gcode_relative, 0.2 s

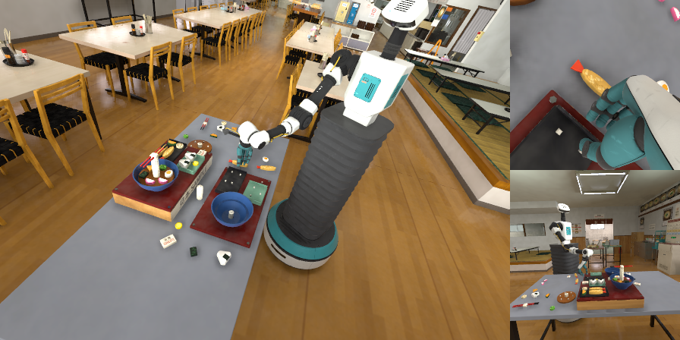R 515 -297 836, 27 19 -94, -73 -59 -33, 23, tips 15 28 124, 21 66 126, 4 66 125, -13 65 122, -28 68 109. Base. Camera 1221 339 1602, -62 -46 -64, -70 70 17

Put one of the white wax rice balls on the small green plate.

G91 G1 X-0.5 Y0.6 Z20.2 A0.0 B0.0 C0.0 S22.5
